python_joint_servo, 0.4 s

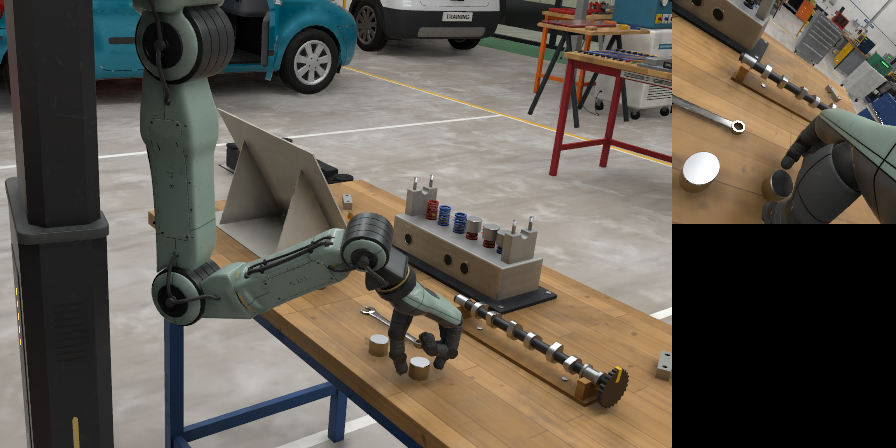R joints 47 -4 127 24 -94 -35, 417 -223 886, 0 0 -100, 100 -8 0, 29, tips 20 23 149, 20 90 150, 8 52 89, -13 49 79. Torso joints 656. Base. Camera -232 -1195 1549, 41 84 -35, 91 -42 7
arm.servo_j([0.828, -0.073, 2.219, 0.423, -1.634, -0.613])
arm.gripper.move(0.029)
arm.move_thumb(0.020, 0.023, 0.149)
arm.move_index(0.020, 0.090, 0.150)
arm.move_middle(0.008, 0.052, 0.089)
arm.move_ring(-0.013, 0.049, 0.079)
torso.move(0.656)
base.move(0.000, 0.000, 0.000)

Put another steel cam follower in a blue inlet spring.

arm.servo_j([0.829, -0.070, 2.217, 0.424, -1.636, -0.612])
arm.gripper.move(0.020)
arm.move_thumb(0.020, 0.028, 0.149)
arm.move_index(0.020, 0.081, 0.150)
arm.move_middle(0.007, 0.052, 0.089)
